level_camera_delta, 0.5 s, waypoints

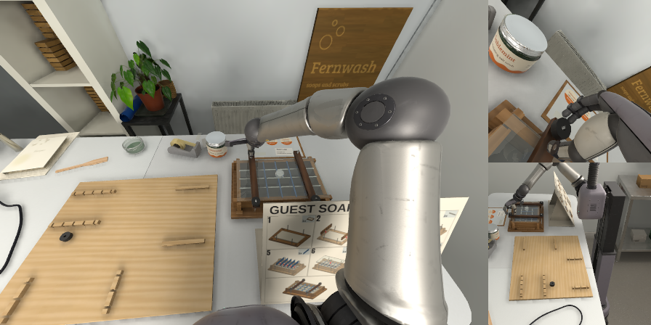R 29 458 460, 1 100 -1, 5 0 100, 36, tips 13 15 104, 19 64 106, 5 64 105, -8 34 55. Base. Head -6 49. Camera 561, 0 75 66, 100 0 0

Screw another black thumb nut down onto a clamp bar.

R501499501501438501501t500500500i500500500m500500500r500500499 B500500500
